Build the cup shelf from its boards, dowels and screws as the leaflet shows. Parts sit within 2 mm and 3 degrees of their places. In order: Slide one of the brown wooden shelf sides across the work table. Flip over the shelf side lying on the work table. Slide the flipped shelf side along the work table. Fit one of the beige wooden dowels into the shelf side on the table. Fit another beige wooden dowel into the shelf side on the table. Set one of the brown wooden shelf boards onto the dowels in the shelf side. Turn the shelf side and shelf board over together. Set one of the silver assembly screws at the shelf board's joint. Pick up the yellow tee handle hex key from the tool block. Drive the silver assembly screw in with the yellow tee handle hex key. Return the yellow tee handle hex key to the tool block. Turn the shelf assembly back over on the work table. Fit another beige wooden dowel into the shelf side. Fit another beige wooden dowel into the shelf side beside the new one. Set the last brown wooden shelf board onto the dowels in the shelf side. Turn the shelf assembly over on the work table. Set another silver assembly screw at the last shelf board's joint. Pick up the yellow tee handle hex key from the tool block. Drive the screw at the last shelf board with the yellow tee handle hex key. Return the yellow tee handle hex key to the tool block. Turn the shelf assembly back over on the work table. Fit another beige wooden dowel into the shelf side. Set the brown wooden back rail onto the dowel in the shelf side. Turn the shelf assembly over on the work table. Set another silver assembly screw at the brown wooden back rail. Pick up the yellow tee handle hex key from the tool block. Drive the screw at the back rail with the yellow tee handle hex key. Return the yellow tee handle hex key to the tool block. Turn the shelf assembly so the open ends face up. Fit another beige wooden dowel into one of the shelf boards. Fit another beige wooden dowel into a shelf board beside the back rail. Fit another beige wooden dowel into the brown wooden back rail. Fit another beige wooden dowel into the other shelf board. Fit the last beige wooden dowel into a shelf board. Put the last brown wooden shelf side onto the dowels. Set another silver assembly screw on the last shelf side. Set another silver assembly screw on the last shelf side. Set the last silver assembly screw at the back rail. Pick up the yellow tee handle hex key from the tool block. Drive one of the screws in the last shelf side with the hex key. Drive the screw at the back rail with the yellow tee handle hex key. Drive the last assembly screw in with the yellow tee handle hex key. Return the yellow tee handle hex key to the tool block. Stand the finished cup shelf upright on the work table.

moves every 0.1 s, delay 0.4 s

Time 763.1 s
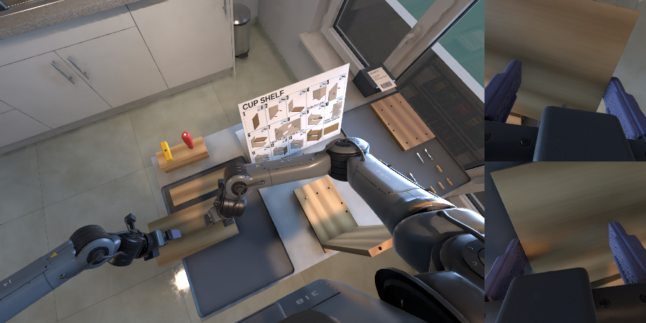C571 R479702265475596490412473462094e567625296 L431699245514599506409515461094e375587200

R488497494 L511500505
R488497494
hold
hold
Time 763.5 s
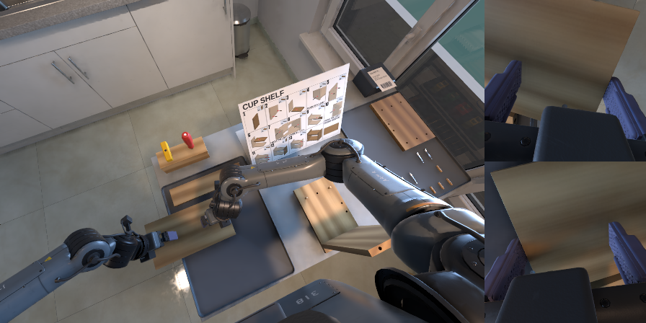C571 R476703264475596490412473462094e564626295 L429700244514599506409516461094e375587198

R490497495 L510499505
R491496496 L508499504
R494496497 L506499503
R496496498 L503499502
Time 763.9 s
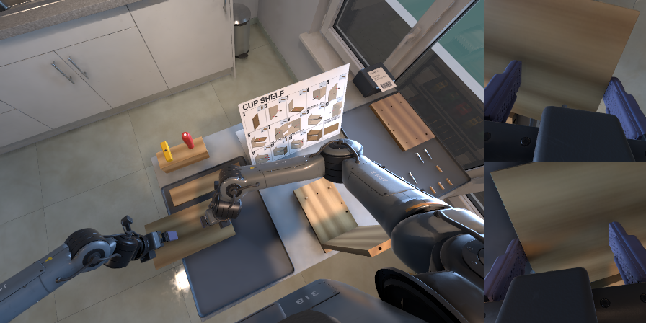C571 R476703264476596490411474462094e563626295 L429700244514599506409515461094e375587198

R499496499 L500500500
R502495500 L498501499502500495500
R504491502 L497501499503500492500
R504488503 L496501498505500488500
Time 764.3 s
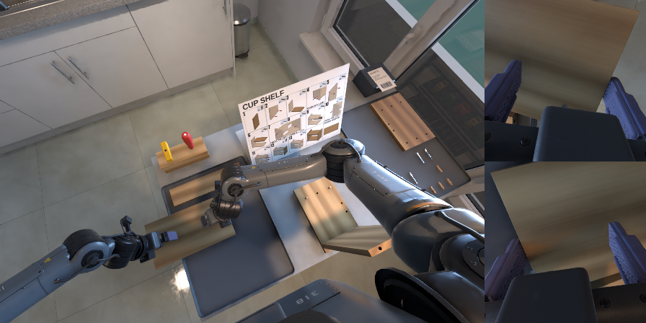C571 R476703264474596489412472462094e564626295 L429700244516599507410517461094e375587197

R504486502 L496501499506500486500
R504486501 L496501499506500485500
R505487501 L498501500507500484500
R506488501 L499502500507500484500
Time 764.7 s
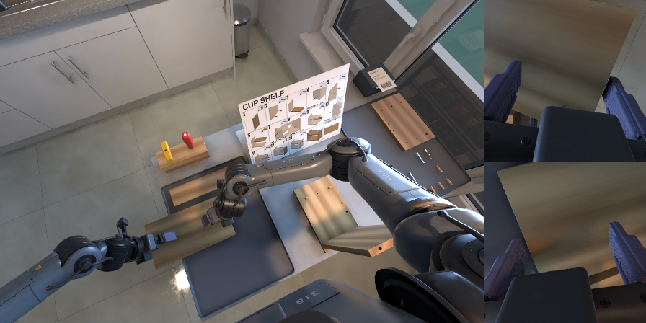C571 R478700265471595488413469462094e567625296 L428700243525596510411527462094e374586193

R507489500 L500503499507500485500
R508490500 L501504499506500486500
R508490500 L501505500506500485500
R508490501 L501505501507500485500
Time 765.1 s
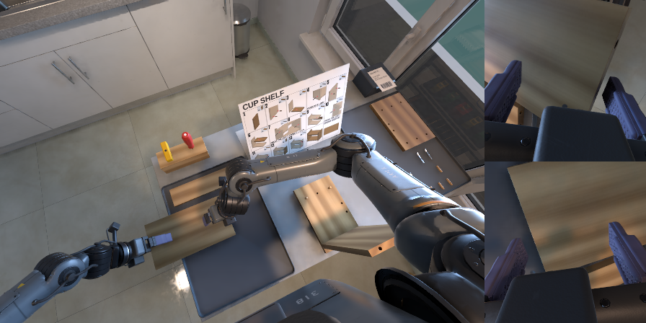C571 R480694265471595488413469462094e569623298 L427701243546587519420550466094e373585183

R507490501 L502505501507500485500
R507490500 L503504501506499484500
R506493501e501491507 L504503502506499484500
R504495501 L505503503507500485460
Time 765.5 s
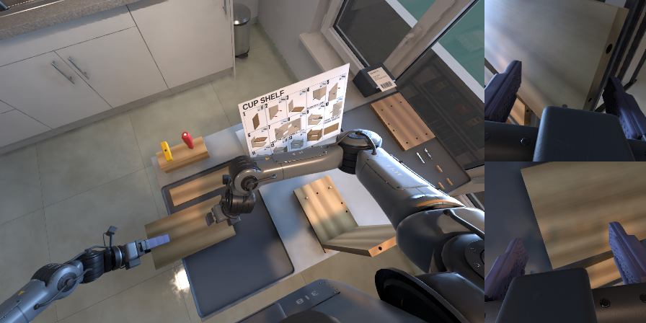C571 R483689265471595488413469462094e572621300 L427703243565571527434570472094e374588181

L505502503507500485460
L506501502507500484460
L506499501506500485500
L505497503506500486460
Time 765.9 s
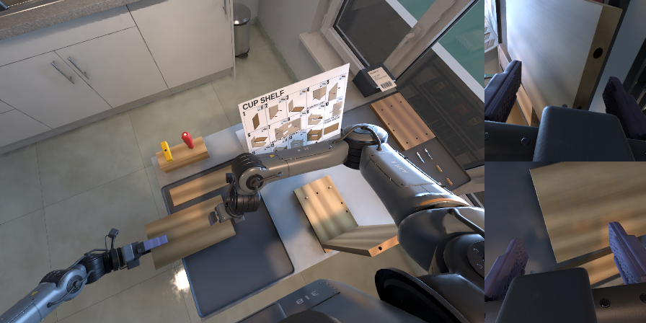C571 R486685266471595488413469462094e573619302 L429704244579551533453586479094e376595183

L505495503506499486473
L506495502506499486500
L505496501505500489500
L503498501503500493500
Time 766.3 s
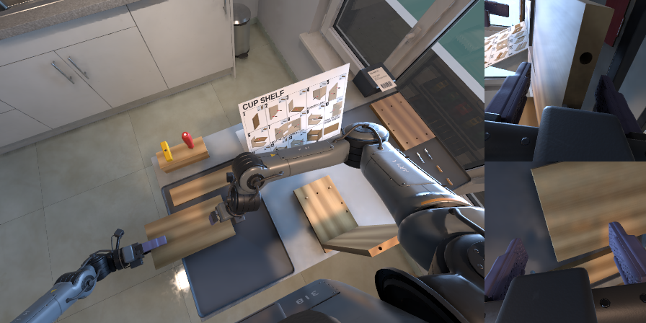C571 R486685266471595488413469462094e574618302 L431704245589528537475596489067e381606185

hold
hold
hold
L500499500500500500460
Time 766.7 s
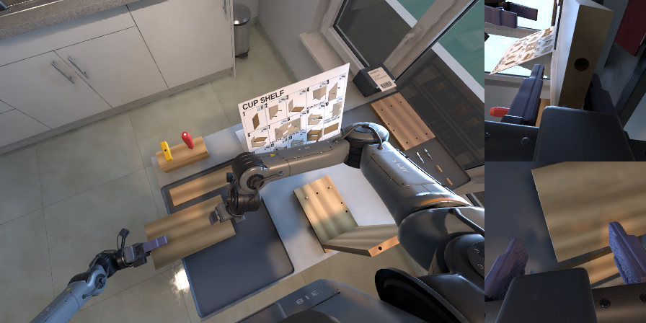C571 R486685266471595488413469462094e574618302 L433702246592508539493600497047e387616185

L500499500500500500460
L500500500500500500460
hold
hold
L500500500500500500463
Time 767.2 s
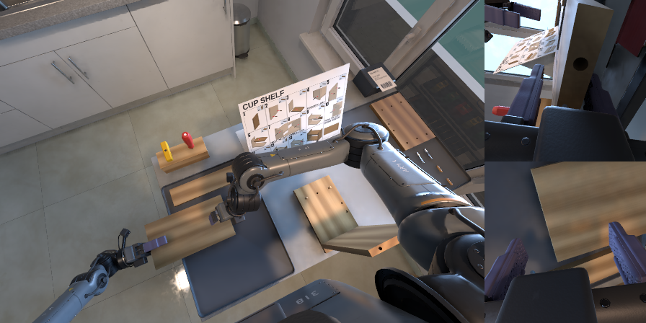C571 R486685266471595488413469462094e574618302 L433702246592506539494600497047e388617185

hold
hold
hold
hold
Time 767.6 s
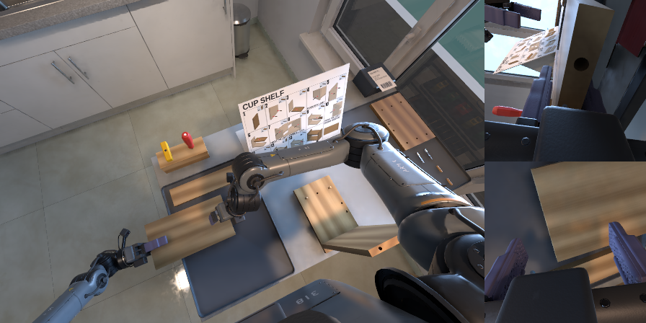C571 R486685266471595488413469462094e574618302 L433702246592506539494600497023e388617185

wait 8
R500498500e498495502 L500498500
R500493500e498490502 L500493500e501494501
R499487500e499486500 L500486500e501487501
R499481500e499482500 L499478500e501482500
R500476500e499479501 L499472501502500497500e499479497
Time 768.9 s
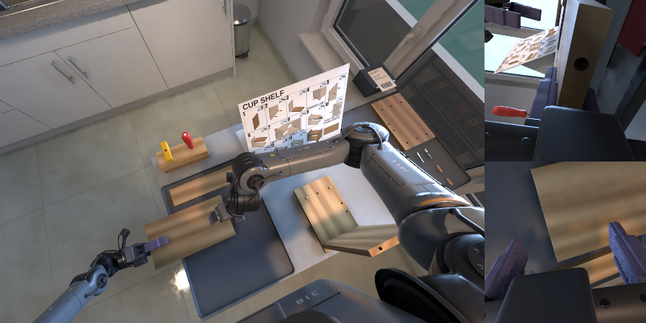C571 R486685265471595488413469462094e574618302 L433702246592506539494600497020e388617185

R500477500e499479501 L500474501e500480497
R500479501e499480500 L501477500501500497500e501481499
R500480501e499480500 L501478500501500497500e501482500
R500482500e499481500 L500480500e502483500
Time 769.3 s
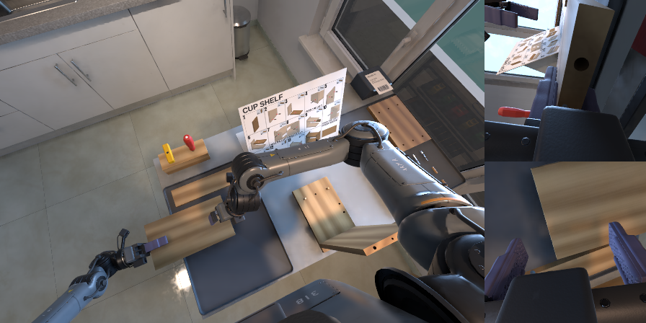C571 R483684265471595488413469463094e570618302 L429702246592508539492600497020e384618186

R500482500e499482499 L499481500e501483500
R500483500e500483499 L500482500e501483501
R499483500e500482499 L500481501e501483501
R500482501e499481500 L500480501e501482501
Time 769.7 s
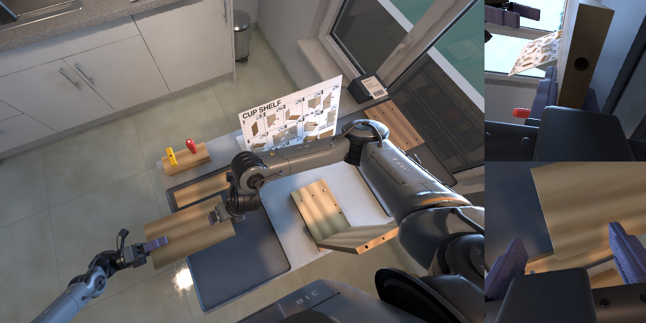C571 R487681266471595488413469462094e574615304 L434698246592507539494600497020e388614185

R500482501e500482500 L500480501e501483500
R500483500e500483499 L500482500e501483500
R500484500e500483499 L500483500501500497500e502484501
R500488500e501484498 L500486500e505488503
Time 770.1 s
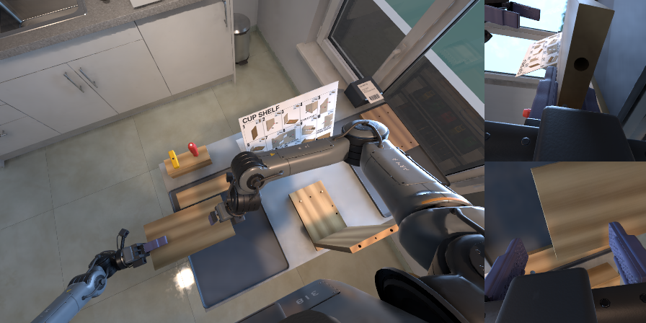C571 R491686265471595488412469463094e578621302 L437704245592507538494600497020e391620185

R500495500
hold
hold
hold
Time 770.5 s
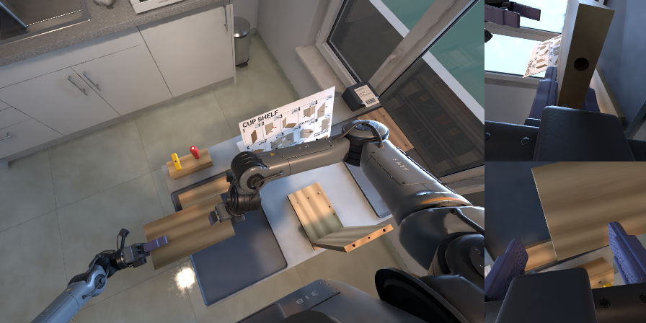C571 R488684263471595488413469463094e575618300 L435702243592506539494600497020e389618182

hold
R502499502501499501500 L502496501501501499500
R505499505502498502500 L504494502502502501500
R508500509503496505500 L505490505503504503500
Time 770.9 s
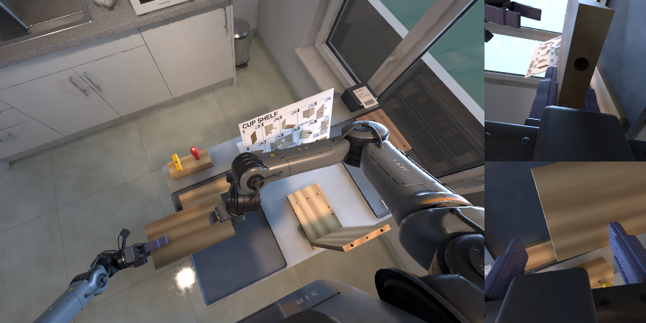C571 R485681262471595488412469463094e573614299 L432699243592506539495600497020e387614182

R511500511504495508500 L507486507504506505500
R515500514505494509500 L509482508505508507500
R516499516506493511500 L510480508506508508500e485469518
R518498517507492512500 L511479510506509509500
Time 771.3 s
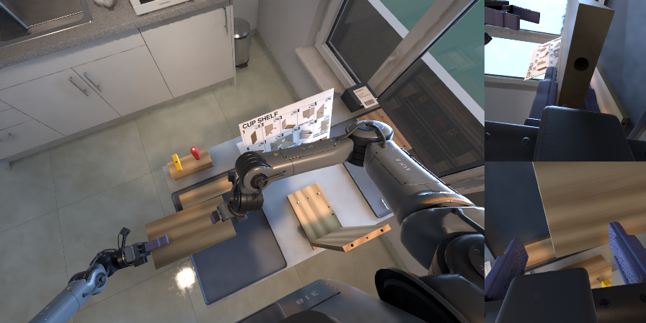C571 R486681264469594490414467460094e575613299 L433698243593509536491600499020e386612183

R521498518507491513500 L512479511506510509500
R521498519507491513500 L513479512506510510500e492473514
R521498519508491513500 L514479512506510510500e494477508
R520499517508491514500 L514479512506510509500e496481508
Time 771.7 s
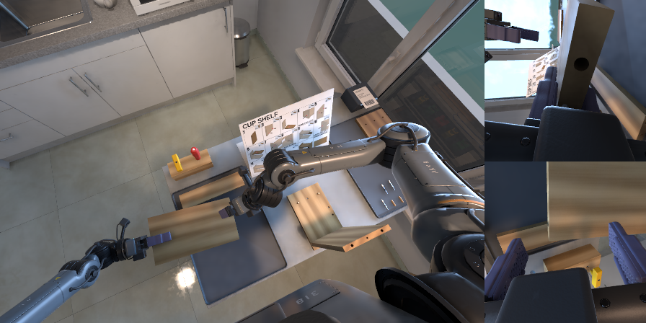C571 R493681270456590494424459449094e593611297 L437691247594522526476597507020e379601190

R518500516507491514463 L514480512506510509500e497484508
R514501514508492513500 L514482512505510509500
R510503511508492513500 L513483512505509509500
R507506509507491513500 L514483512506509509500
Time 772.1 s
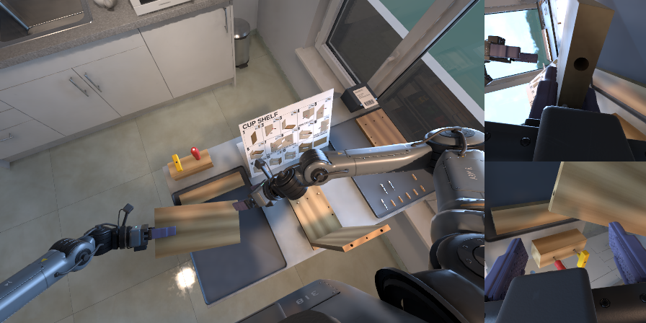C571 R502681278440580496441453434094e614603289 L443683252591539513459589520020e375587197

R505508507507491513500 L514483512505510510500
R504508506508492513500 L514482514505510510500
R503508505508492512500 L515482514506510510500
R502508505507492512500 L515483513505510510500
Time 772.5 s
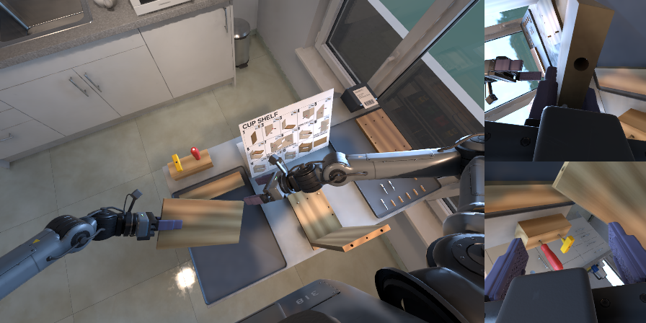C571 R508681284426567496461451422086e625598283 L449676257583555503447578534020e374579203

R502508505507491513500 L514483514505510510500
R503509505507491513500 L515485514505510511500
R503509505507492512500 L515488513505510511500
R503509504507492512500 L515493513505510510500
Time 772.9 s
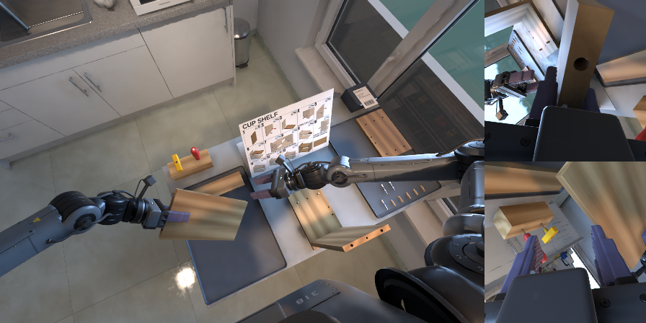C571 R510685286415552492481456412057e626599281 L455669262571571496440563549020e375571212

R503509505508491513500 L515496512505509509500
R504508505508491513500 L516497512504509510500
R504508505507491513500 L516497513504510511500
R504508506507491513500 L517497515505510511500
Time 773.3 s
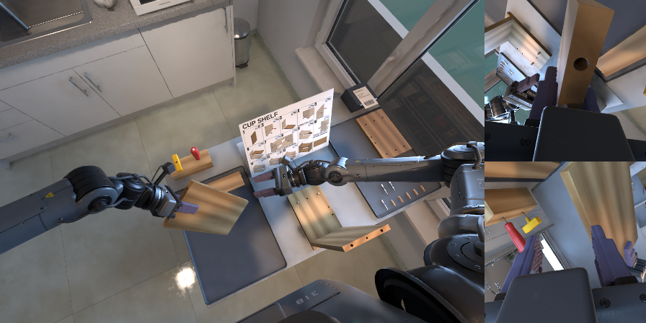C571 R511689289408536485501464407057e623604280 L462664268554584492438546563020e381563225

R504508505508492512500 L517498514505510511500
R505508503507492512500 L516498514505510511500
R505508503506492511500 L516497514505510511500
R503507503506493509500 L514497513505510511500
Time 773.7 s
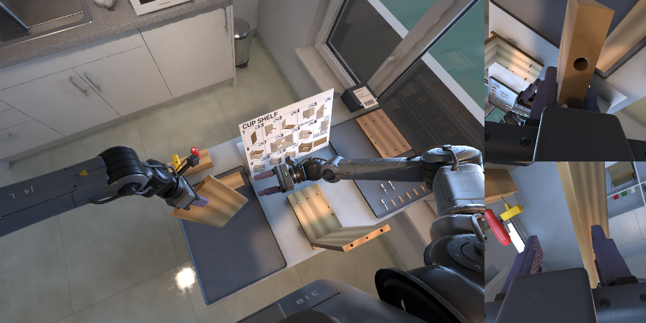C571 R513693291405519475520478405057e617610281 L469663274536593491441530575020e392558239

R502506503505495508500 L513498511505509510500
R502504502503496506500 L512498509504507509500
R501502501502497503500 L511498509503506507500
R500501502501499501500 L508498508502505505500
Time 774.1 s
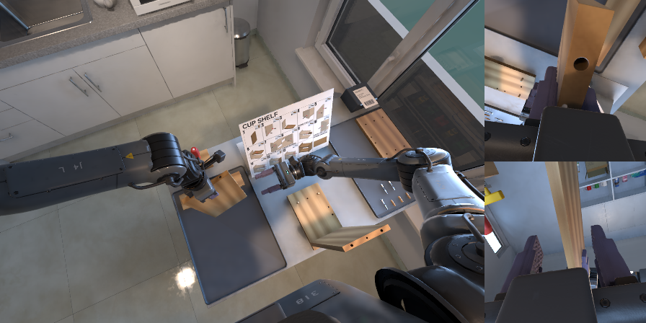C571 R515696292407506465535493407057e608617283 L476663280517598495450513586020e408553252

L505498504501503504500
L502498501
hold
L500498501501500500500
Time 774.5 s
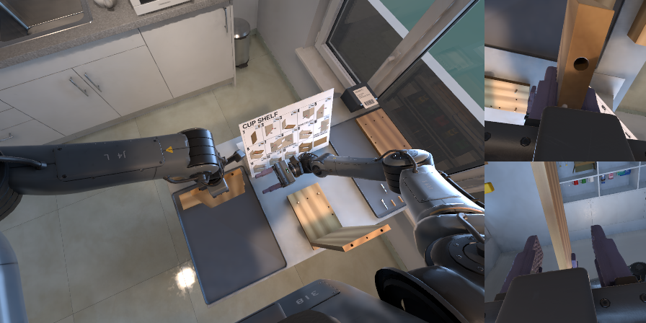C571 R516698293408500460540500408057e602620283 L482663284503600500459502591020e422550260

hold
L500499500500500501500
hold
L500498500
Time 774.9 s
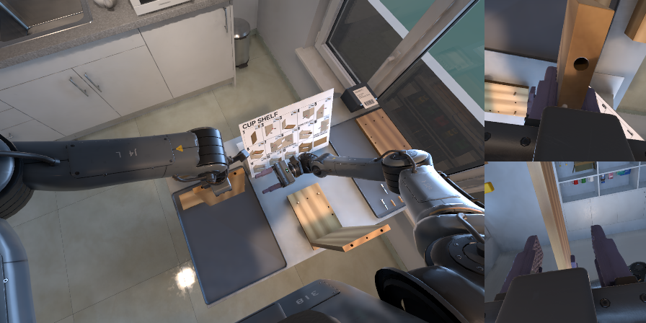C571 R516698293408500460540500408057e602621283 L482663285501600500460500592020e426550261

B499499500
B498495500
B495487500
B490477500
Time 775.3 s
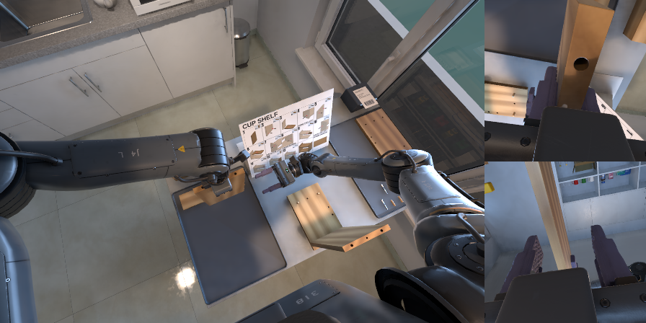C571 R516698293408500460540500408057e602621283 L482663285500600501460499592020e427550261

B486468500
B483460499
B480453499
B477448500
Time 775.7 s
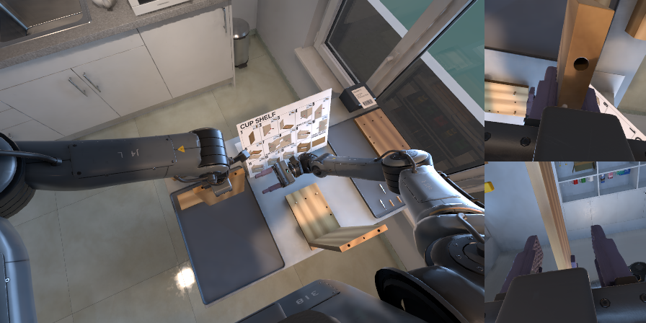C571 R515704298408500460540500408057e600627288 L482669289499600501460499592020e425556266

B476444500
B475441499
B474439499
B474440499
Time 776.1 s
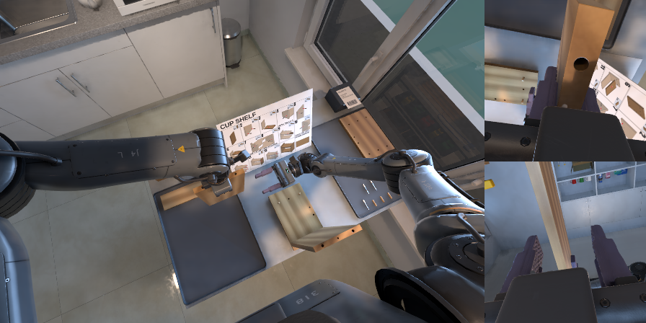C570 R518699298408500460540500408057e600622287 L484664290500600501461499592020e425551267

B475442500
B477445500
B479450499
B481456499
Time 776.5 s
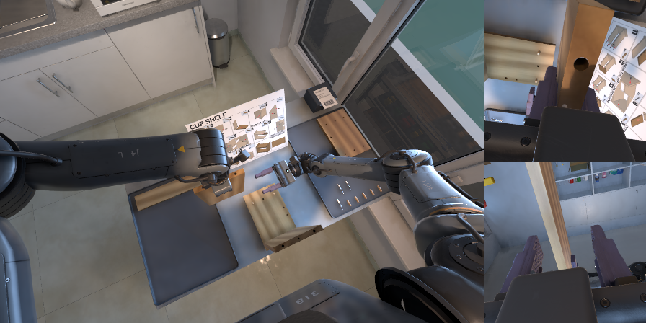C571 R520702297408500460540500408057e602625287 L487667288500600501460499592020e427554265

B484463500
B487471500
B491479500
B495489500
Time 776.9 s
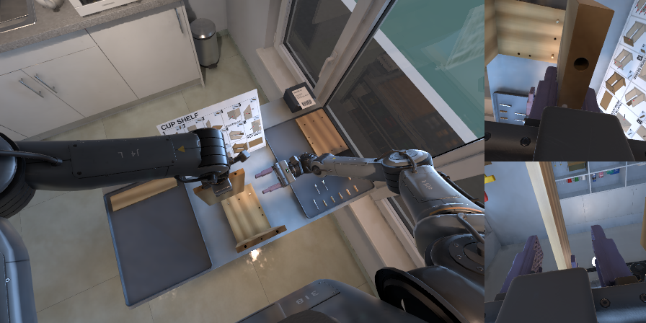C570 R520704295409500459541500409057e603627286 L487669287500600501460499591020e429556263

hold
hold
hold
hold
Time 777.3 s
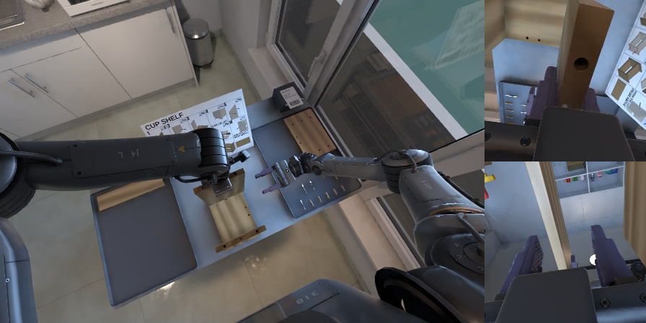C572 R519701295408500460540500408057e604624285 L486666287500600501460499592020e429553264

hold
hold
L499501500
L498504500
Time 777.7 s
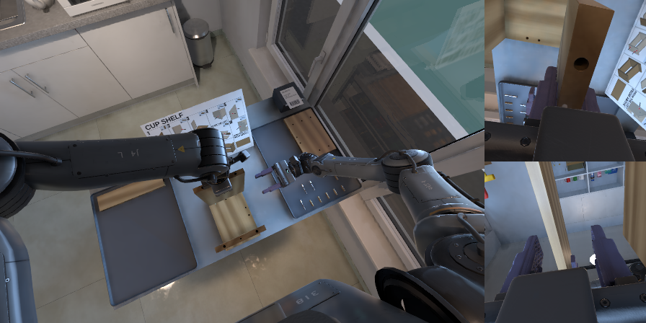C572 R518701295408500460540500408057e604624285 L485666287500600501460499592020e429553264

L497506500
L496508500
L496509500499500500500
L497508501
L499505501
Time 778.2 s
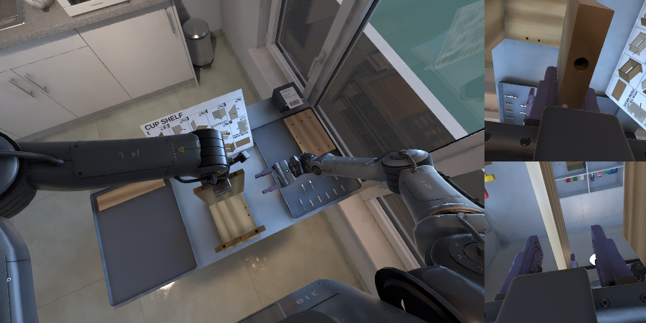C572 R518701295408500460540500408057e604624285 L485667287500600501460499592020e429554264

L499503500
L499502500
L500501501
hold
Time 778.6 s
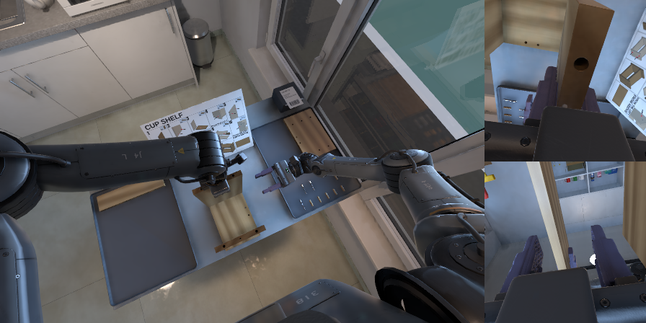C572 R518701295408500460540500408057e604624285 L483671287500600500460500592020e429557264

hold
hold
L499499500
hold
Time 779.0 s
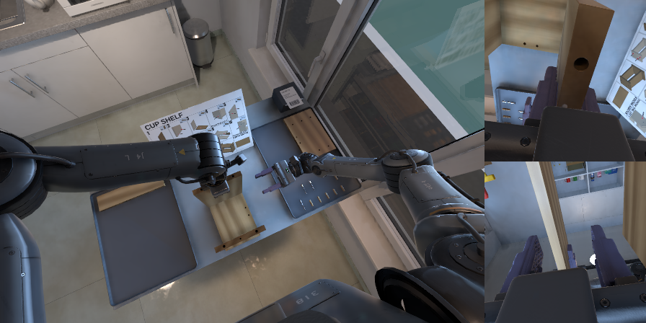C572 R518701295408500460540500408057e604624285 L483673287500600500460500592020e429558264

L500500499500501500500
hold
L501500500
hold
L500500501
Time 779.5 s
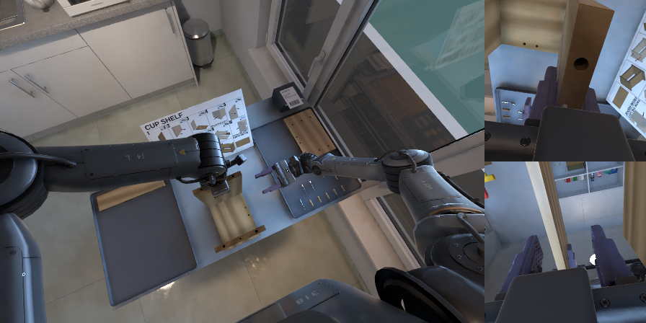C572 R518701295408500460540500408057e604624285 L483673287500600500461500592020e429558264

L500500501
L500501501
L500501500
L500501500
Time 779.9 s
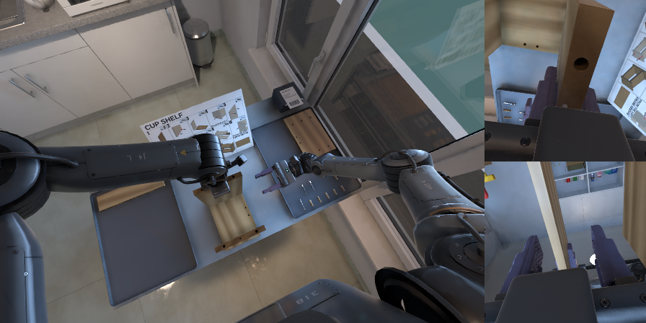C572 R518701295408500460540500408057e604624285 L483674287500600500461500592020e429558264

hold
L500502499
L500503499
L500504499
L500504499
L501505499
